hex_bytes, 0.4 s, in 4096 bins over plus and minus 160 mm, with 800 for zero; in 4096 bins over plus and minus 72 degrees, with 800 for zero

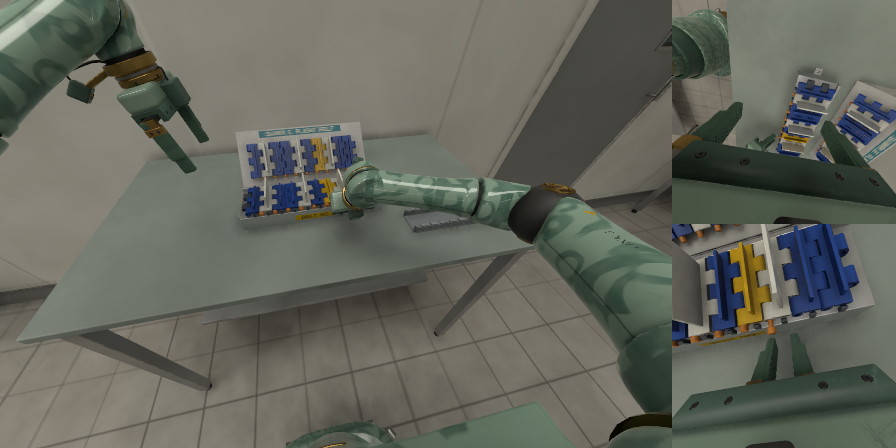R 30 437 482, -13 82 56, 98 1 21, 19. L -278 215 412, 20 98 4, -19 0 98, 110. Base. Head -11 46. Camera 1343, 0 72 70, 100 0 0

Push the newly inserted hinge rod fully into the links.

8A7816875800800800D2A800800800800800800000800800800800800
